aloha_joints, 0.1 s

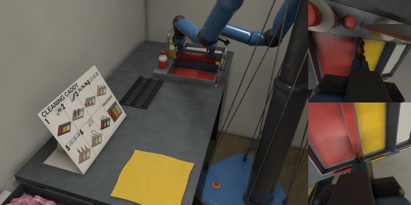R joints -32 10 90 -16 -96 -10, 474 -44 943, 18 -21 -96, 62 -73 28, 5. L joints -10 26 66 11 -80 49, 622 82 943, 17 -22 -96, 62 -73 28, 7. Torso joints 831. Base. Camera -764 1094 1708, 71 -42 -56, -51 -86 0
[-0.166, 0.451, 1.150, 0.193, -1.391, 0.855, 0.07, -0.555, 0.167, 1.562, -0.282, -1.684, -0.183, 0.05, 0.831, 0.000, 0.000, 0.000]

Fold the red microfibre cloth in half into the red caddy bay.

[-0.146, 0.415, 1.177, 0.201, -1.378, 0.832, 0.05, -0.589, 0.159, 1.545, -0.288, -1.668, -0.143, 0.00, 0.831, 0.000, 0.000, 0.000]
